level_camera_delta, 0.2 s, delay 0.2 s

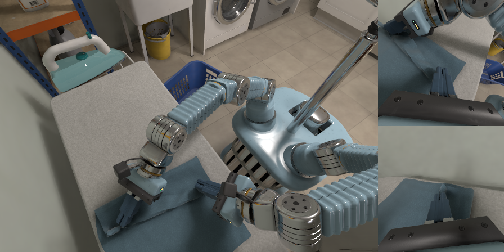R -160 511 55, -46 50 -73, -84 1 54, 2. L 24 511 128, -69 59 42, 51 0 86, 2. Camera 1424, -2 86 51, 100 2 0

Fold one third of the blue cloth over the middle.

R500501500500500500498 L500501500500501500502
